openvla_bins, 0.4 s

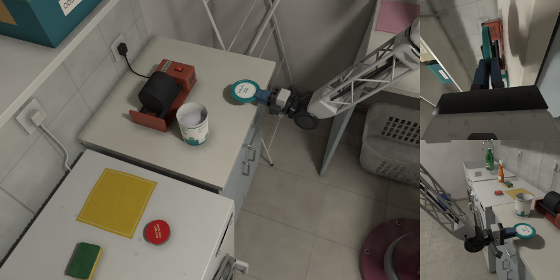R 180 -162 1194, -88 -36 30, 5 56 83, 9. Camera 957, -6 -57 -82

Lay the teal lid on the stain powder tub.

122 126 123 128 127 127 0
